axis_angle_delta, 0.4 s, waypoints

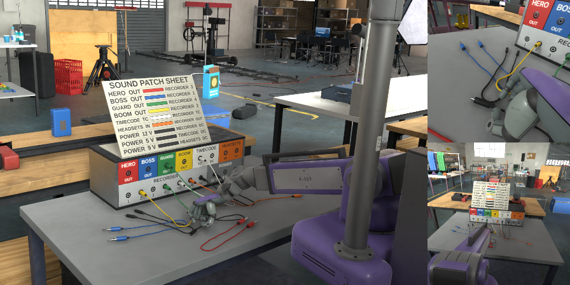R 590 210 16, -24 41 -88, 86 51 0, 5, tips 18 30 104, 18 65 105, 7 36 86, -9 31 79, -18 32 70. Base. Camera -682 967 751, 81 -51 -28, -53 -85 4

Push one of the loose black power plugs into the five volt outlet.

position: 0.7 -0.7 -1.0; rotation: -0.35 -0.15 0.92 0.8; gripper: 0.5; thumb: -0.1 -0.1 0.1; index: 0.1 0.0 0.0; middle: 0.0 0.0 0.0; ring: 0.0 0.0 0.0; little: 0.1 0.0 0.0
base: 0.0 0.0 0.0
